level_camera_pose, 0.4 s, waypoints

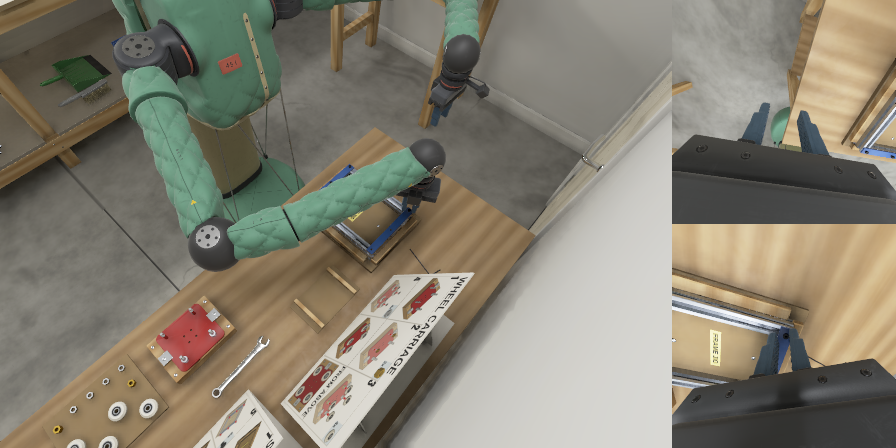R 215 899 566, 0 100 0, 97 0 -23, 16. L 313 823 826, -1 100 0, -68 0 -73, 40. Base. Camera 974, 1 87 49, 100 -2 0
R554725392500600500597500477016 L578706457499600500432500427040 B500500500

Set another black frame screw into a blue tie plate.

R520718386
